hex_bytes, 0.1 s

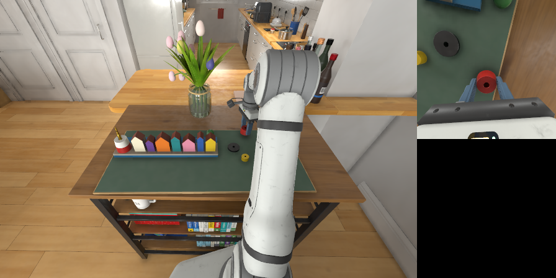R 175 514 642, 0 100 0, -26 0 97, 44. Base. Head -15 42. Camera 553, 0 67 74, 100 0 0

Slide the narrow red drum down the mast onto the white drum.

897807790800800800AC2800800800800800
